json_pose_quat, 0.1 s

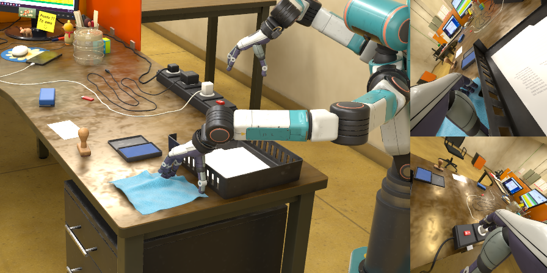R 547 78 171, 0 0 -100, 100 0 0, 93, tips 15 -10 122, 21 103 119, 4 105 123, -13 105 119, -28 101 98. L 590 582 14, 3 10 -99, -88 48 2, 93, tips 16 10 122, 21 -104 119, 4 -103 123, -13 -105 120, -28 -102 98. Camera 169 2120 858, 22 -89 -41, -96 -26 5
{"right": {"position": [0.547, 0.078, 0.171], "rotation": [0.001, -0.708, -0.706, 0.002], "gripper": 0.093, "thumb": [0.015, -0.010, 0.122], "index": [0.021, 0.103, 0.119], "middle": [0.004, 0.105, 0.123], "ring": [-0.013, 0.105, 0.119], "little": [-0.028, 0.101, 0.098]}, "left": {"position": [0.590, 0.582, 0.014], "rotation": [0.038, -0.509, 0.859, 0.033], "gripper": 0.093, "thumb": [0.016, 0.010, 0.122], "index": [0.021, -0.104, 0.119], "middle": [0.004, -0.103, 0.123], "ring": [-0.013, -0.105, 0.120], "little": [-0.028, -0.102, 0.098]}}

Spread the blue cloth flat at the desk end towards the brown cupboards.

{"right": {"position": [0.547, 0.079, 0.171]}, "left": {"position": [0.591, 0.583, 0.019], "rotation": [0.036, -0.508, 0.860, 0.037], "thumb": [0.016, 0.010, 0.121], "index": [0.021, -0.103, 0.119], "middle": [0.004, -0.102, 0.123], "little": [-0.028, -0.101, 0.099]}}
